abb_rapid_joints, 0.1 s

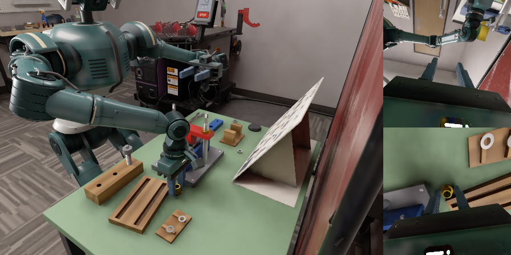R joints 94 29 -114 85 -85 68 -125, 507 -144 22, 0 0 -100, -1 -100 0, 35. L joints 57 53 -55 111 -30 42 -70, 426 49 298, 0 -100 0, 100 0 0, 46. Torso joints 357. Base. Camera 827 -572 522, -47 74 -49, 84 54 1
T_ROB_R: MoveAbsJ [93.5,28.5,-114.2,85.3,-84.8,68.0,-124.6], vmax, fine, tool0;
T_ROB_R: g_MoveTo 34.6;
T_ROB_L: MoveAbsJ [57.2,53.5,-55.3,111.0,-30.3,41.9,-70.2], vmax, fine, tool0;
T_ROB_L: g_MoveTo 45.7;
Set_torso [356.7];
Set_base [0.0,0.0,0.0];

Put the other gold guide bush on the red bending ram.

T_ROB_R: g_MoveTo 0.0;
T_ROB_L: MoveAbsJ [57.3,53.5,-55.3,110.9,-30.3,41.9,-70.2], vmax, fine, tool0;
Set_base [0.1,0.0,0.0];
